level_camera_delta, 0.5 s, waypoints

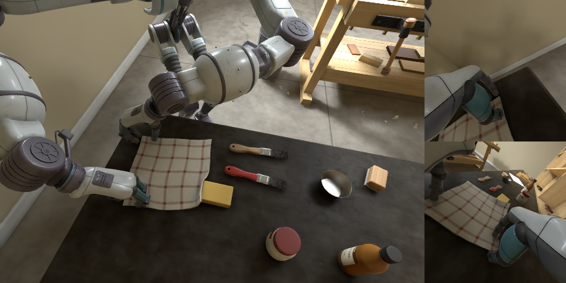R -217 598 214, 0 100 0, 100 0 -4, 37, tips 21 29 153, 30 87 155, 6 87 154. L -209 599 427, 0 100 0, 100 0 -5, 37, tips 21 -29 153, 30 -86 155, 6 -87 154. Camera 621, 3 82 57, 100 -3 0

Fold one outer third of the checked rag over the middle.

R504503500500500500484t500509500i500491500m500493500 L504502501501499500487t500493500i500509500m500507500
